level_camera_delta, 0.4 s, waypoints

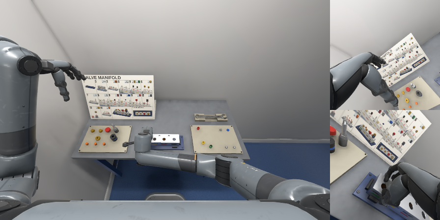R -115 700 328, 0 100 0, 0 0 100, 9, tips 18 28 106, 26 63 106, 6 44 71, -13 40 63. L -355 315 366, 0 100 0, 0 0 -100, 96, tips 17 13 122, 29 -106 123, 6 -107 125, -18 -107 121. Base. Head 0 52. Camera 752, 0 78 62, 100 0 0

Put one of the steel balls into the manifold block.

R507483500500500500506t500496502i501505503m500500504r500500503 L500500500 B500500500 E500500
